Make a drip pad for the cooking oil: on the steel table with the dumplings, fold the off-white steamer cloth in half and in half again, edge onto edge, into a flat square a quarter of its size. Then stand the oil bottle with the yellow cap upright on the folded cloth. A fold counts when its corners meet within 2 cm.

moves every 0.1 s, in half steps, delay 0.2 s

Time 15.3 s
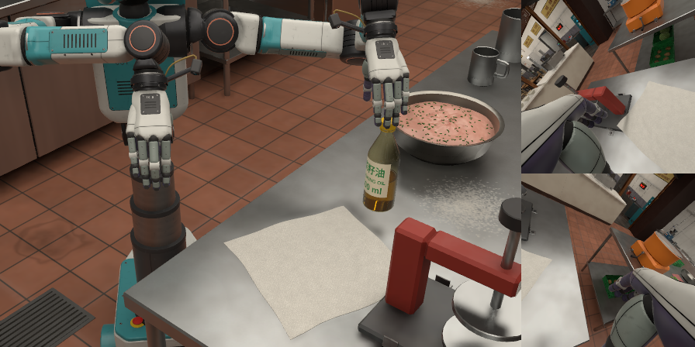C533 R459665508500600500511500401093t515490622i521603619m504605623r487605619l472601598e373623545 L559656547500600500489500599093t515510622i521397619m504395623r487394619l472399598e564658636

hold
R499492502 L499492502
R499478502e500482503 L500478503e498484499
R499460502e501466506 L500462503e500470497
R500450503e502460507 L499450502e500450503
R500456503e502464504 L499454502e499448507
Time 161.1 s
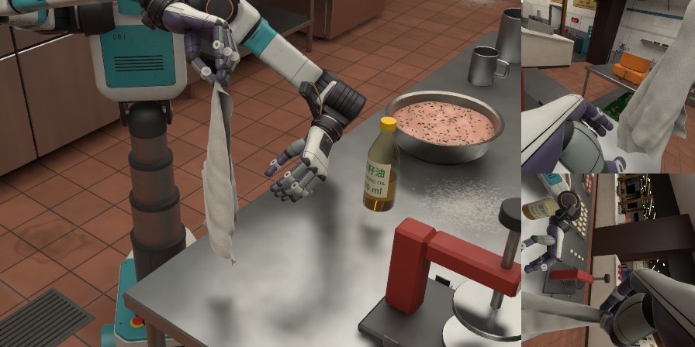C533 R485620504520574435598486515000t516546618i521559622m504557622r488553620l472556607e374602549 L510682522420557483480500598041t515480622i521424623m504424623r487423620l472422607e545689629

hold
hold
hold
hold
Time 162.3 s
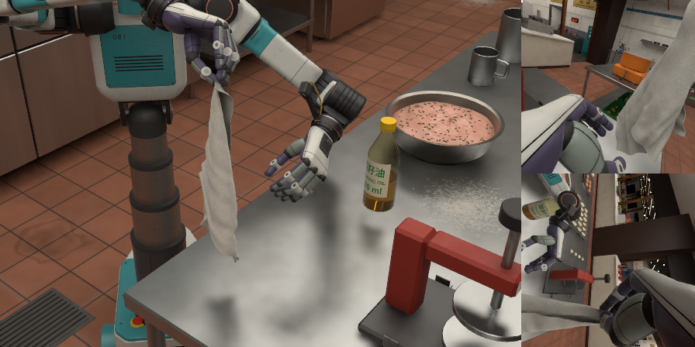C533 R485620504520574435598486515000t516546618i521559622m504557622r488553620l472556607e374602549 L510682522420557483480500598041t515480622i521424623m504424623r487423620l472422607e545689629

hold
hold
hold
hold
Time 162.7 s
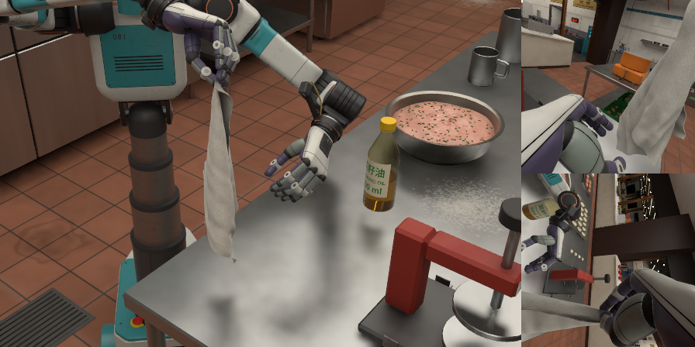C533 R485620504520574435598486515000t516546618i521559622m504557622r488553620l472556607e374602549 L510682522420557483480500598041t515480622i521424623m504424623r487423620l472422607e545689629

hold
hold
hold
hold
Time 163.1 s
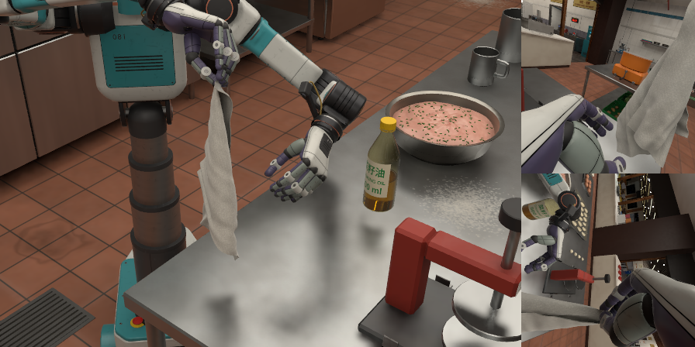C533 R485620504520574435598486515000t516546618i521559622m504557622r488553620l472556607e374602549 L510682522420557483480500598041t515480622i521424623m504424623r487423620l472422607e545689629

hold
hold
hold
hold
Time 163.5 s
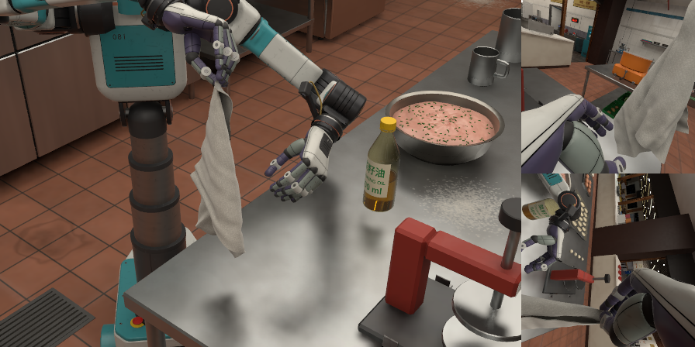C533 R485620504520574435598486515000t516546618i521559622m504557622r488553620l472556607e374602549 L510682522420557483480500598041t515480622i521424623m504424623r487423620l472422607e545689629

hold
hold
hold
hold
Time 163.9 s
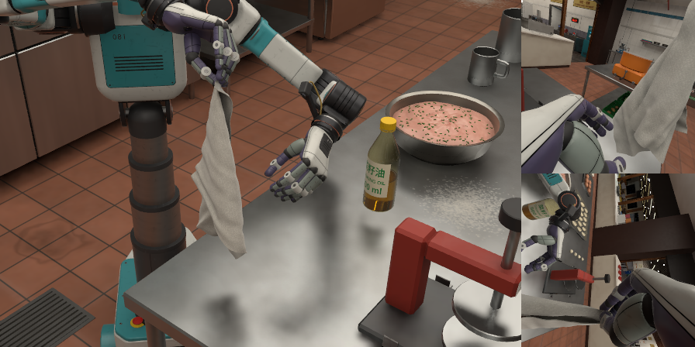C533 R485620504520574435598486515000t516546618i521559622m504557622r488553620l472556607e374602549 L510682522420557483480500598041t515480622i521424623m504424623r487423620l472422607e545689629

hold
hold
hold
hold
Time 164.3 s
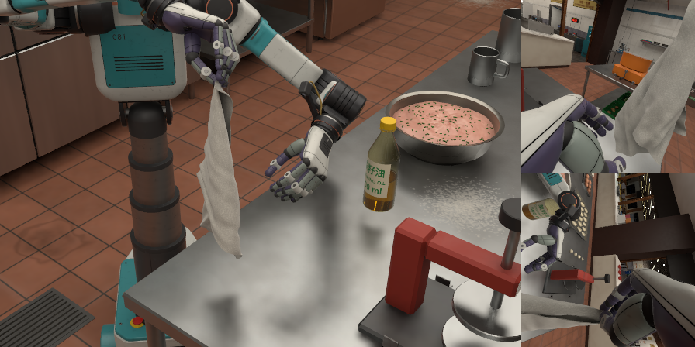C533 R485620504520574435598486515000t516546618i521559622m504557622r488553620l472556607e374602549 L510682522420557483480500598041t515480622i521424623m504424623r487423620l472422607e545689629

hold
hold
hold
hold
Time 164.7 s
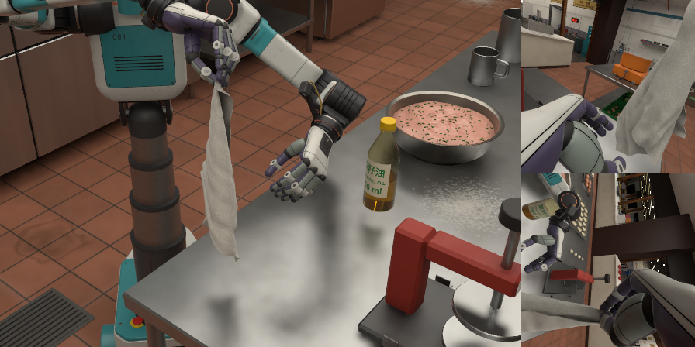C533 R485620504520574435598486515000t516546618i521559622m504557622r488553620l472556607e374602549 L510682522420557483480500598041t515480622i521424623m504424623r487423620l472422607e545689629

hold
hold
hold
hold
hold
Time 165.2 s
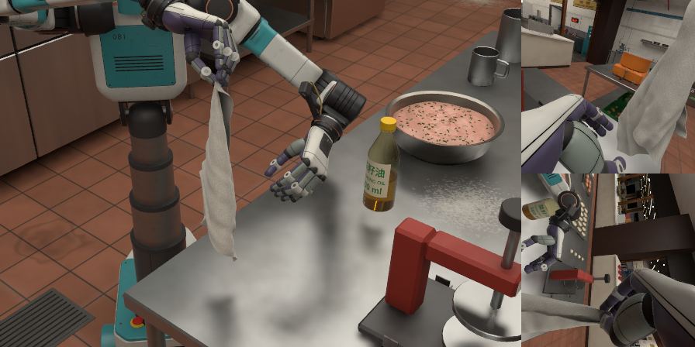C533 R485620504520574435598486515000t516546618i521559622m504557622r488553620l472556607e374602549 L510682522420557483480500598041t515480622i521424623m504424623r487423620l472422607e545689629

hold
hold
hold
hold
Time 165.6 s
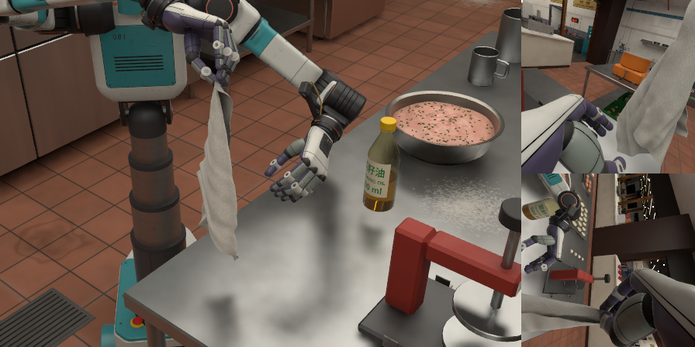C533 R485620504520574435598486515000t516546618i521559622m504557622r488553620l472556607e374602549 L510682522420557483480500598041t515480622i521424623m504424623r487423620l472422607e545689629

hold
hold
hold
hold
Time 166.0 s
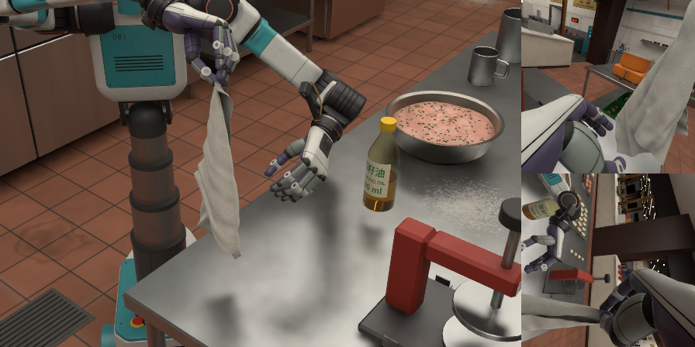C533 R485620504520574435598486515000t516546618i521559622m504557622r488553620l472556607e374602549 L510682522420557483480500598041t515480622i521424623m504424623r487423620l472422607e545689629

hold
hold
hold
R500498500503502500500
R501500498507502501500
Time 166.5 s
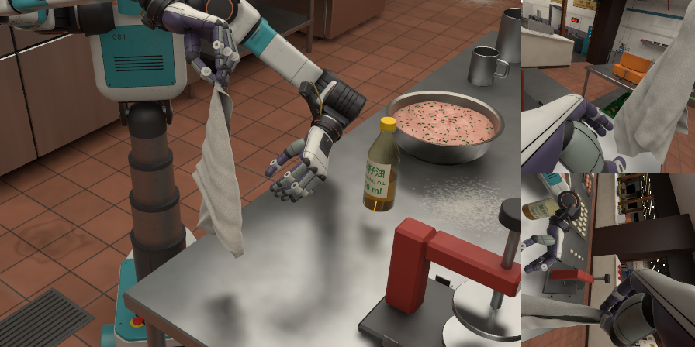C533 R485620504520574435598486515000t516546618i521559622m504557622r488553620l472556607e374602549 L510682522420557483480500598041t515480622i521424623m504424623r487423620l472422607e545689629

R503502497514502502500
R501504496521504499500
R501502493526506501500
R501504493531506500500
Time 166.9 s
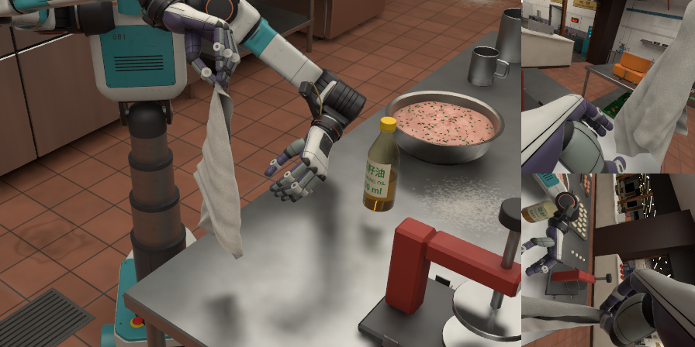C533 R485621503519578440598486512000t516546618i521559622m504557622r488553620l472556607e376603548 L510682522420557483480500598041t515480622i521424623m504424623r487423620l472422607e545689629

R502506491536506501500
R502506488537506502500
R502506491536506501500e538506498
R502508491536508501500e536506501
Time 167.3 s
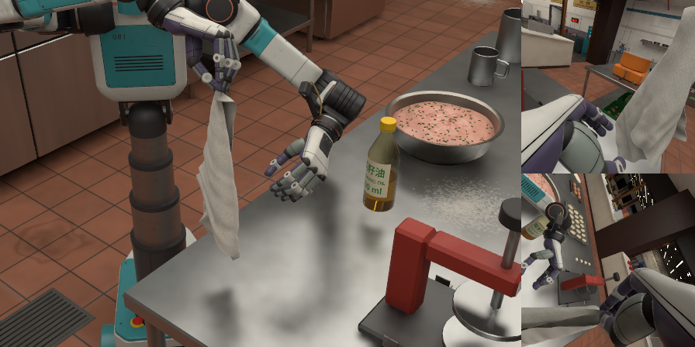C533 R485622502516590459599484504000t516546618i521559622m504557622r488553620l472556607e381605547 L510682522420557483480500598041t515480622i521424623m504424623r487423620l472422607e545689629

R502508491535508498500e538510498
R502508491535508498500e536514501
R501508493535508495500e533514498
R501510496534510494500
